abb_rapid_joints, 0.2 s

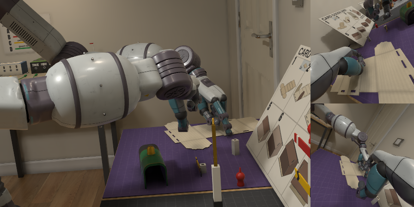R joints 38 39 -37 84 100 -53 -63, 693 -160 896, 15 38 -91, 33 85 41, 27, tips 24 26 134, 25 91 135, 9 55 93. L joints 42 13 -32 67 55 -56 -40, 783 17 802, 9 -11 -99, -57 81 -14, 0, tips 44 -96 117, 40 -137 149, 8 -50 80. Torso joints 569. Base. Camera 624 -1220 1212, -2 97 -24, 100 0 -9
T_ROB_R: MoveAbsJ [37.8,39.4,-36.5,84.1,99.5,-53.1,-63.4], vmax, fine, tool0;
T_ROB_R: g_MoveTo 26.6;
T_ROB_R: Set_thumb [23.8,25.7,133.6];
T_ROB_R: Set_index [24.7,90.9,135.1];
T_ROB_R: Set_middle [8.5,54.6,93.1];
T_ROB_L: MoveAbsJ [42.2,13.3,-32.0,67.0,54.9,-55.5,-40.3], vmax, fine, tool0;
T_ROB_L: g_MoveTo 0.0;
T_ROB_L: Set_thumb [44.0,-95.9,117.4];
T_ROB_L: Set_index [40.3,-136.9,149.1];
T_ROB_L: Set_middle [7.6,-50.0,80.1];
Set_torso [568.6];
Set_base [0.0,0.0,0.0];

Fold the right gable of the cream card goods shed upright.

T_ROB_R: MoveAbsJ [38.3,37.9,-36.4,81.5,100.7,-54.3,-65.9], vmax, fine, tool0;
T_ROB_R: g_MoveTo 27.0;
T_ROB_R: Set_thumb [23.8,25.6,133.5];
T_ROB_R: Set_index [24.6,90.6,135.3];
T_ROB_R: Set_middle [8.5,54.6,93.2];
T_ROB_L: MoveAbsJ [41.9,14.7,-31.3,67.2,56.3,-56.1,-41.6], vmax, fine, tool0;
T_ROB_L: Set_thumb [44.6,-95.8,117.5];
T_ROB_L: Set_index [39.9,-136.3,149.5];
T_ROB_L: Set_middle [7.6,-50.1,80.7];
Set_base [0.1,0.0,0.0];
